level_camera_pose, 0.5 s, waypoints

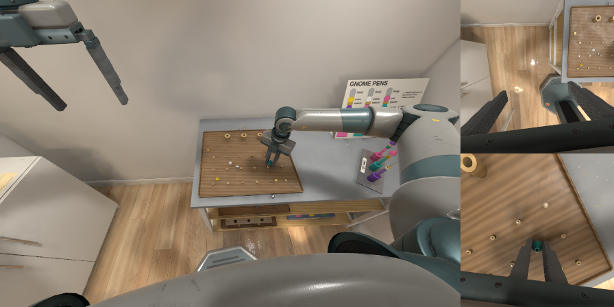R 193 606 421, 0 100 0, 80 0 -59, 22. L -327 208 320, 0 100 0, 98 0 18, 128. Base. Camera 1457, 0 79 62, 100 0 0
R548651355500600500580500441022 L418552330500600500598500518128 B500500500

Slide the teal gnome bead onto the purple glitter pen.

R589633348500600500563500422017
